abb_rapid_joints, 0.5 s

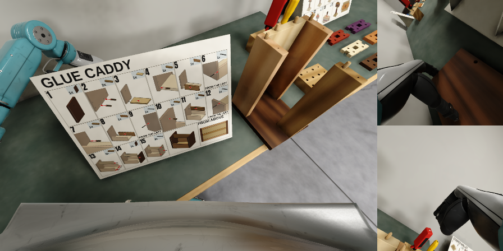R joints 56 53 -7 112 68 -63 7, 581 -299 1182, 58 27 -77, 69 32 64, 0, tips 21 44 80, 18 46 124, 6 44 74. L joints 55 41 -34 73 67 -77 -49, 580 334 827, 0 22 -98, -51 84 19, 96, tips 15 12 123, 21 -107 124, 4 -107 125. Torso joints 264. Base. Head 0 62. Camera 150 0 1299, 47 0 -88, 0 -100 0
T_ROB_R: MoveAbsJ [56.0,53.4,-7.2,111.7,67.6,-62.7,6.8], vmax, fine, tool0;
T_ROB_R: g_MoveTo 0.0;
T_ROB_R: Set_thumb [21.3,44.2,80.1];
T_ROB_R: Set_index [17.8,45.6,123.7];
T_ROB_R: Set_middle [5.9,43.8,74.4];
T_ROB_L: MoveAbsJ [54.7,40.9,-34.1,73.2,67.4,-77.3,-49.3], vmax, fine, tool0;
T_ROB_L: g_MoveTo 96.0;
T_ROB_L: Set_thumb [14.9,12.5,122.8];
T_ROB_L: Set_index [20.9,-107.3,123.6];
T_ROB_L: Set_middle [3.9,-107.3,124.9];
Set_torso [263.8];
Set_base [0.0,0.0,0.0];
Set_head [0.0,62.1];

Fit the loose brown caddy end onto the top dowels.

T_ROB_R: MoveAbsJ [56.0,53.4,-7.3,111.7,67.5,-62.7,6.9], vmax, fine, tool0;
T_ROB_R: Set_thumb [21.3,44.6,79.9];
T_ROB_R: Set_index [17.5,47.7,124.2];
T_ROB_R: Set_middle [5.9,43.8,74.3];
T_ROB_L: MoveAbsJ [50.8,46.0,-31.2,75.8,71.2,-78.2,-49.4], vmax, fine, tool0;
T_ROB_L: Set_thumb [15.0,12.2,122.8];
T_ROB_L: Set_index [21.8,-103.9,124.7];
T_ROB_L: Set_middle [3.9,-105.3,125.9];
